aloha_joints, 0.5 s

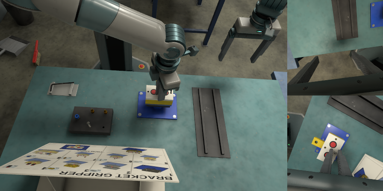R joints 112 5 -119 88 -65 65 163, 603 44 119, 0 0 -100, 100 -2 0, 16. L joints 94 61 -85 110 -86 97 29, 555 367 165, 0 0 -100, -34 -94 0, 112. Torso joints 708. Base. Camera 946 -146 756, -48 18 -86, 29 95 3
[1.633, 1.058, -1.478, 1.914, -1.494, 1.697, 0.513, 0.87, 1.950, 0.079, -2.082, 1.534, -1.137, 1.143, 2.850, 0.12, 0.708, 0.000, 0.000, 0.000]

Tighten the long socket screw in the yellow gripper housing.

[1.633, 1.059, -1.478, 1.914, -1.494, 1.696, 0.513, 0.87, 1.856, 0.123, -1.939, 1.537, -1.265, 1.262, 1.715, 0.12, 0.708, 0.000, 0.000, 0.000]
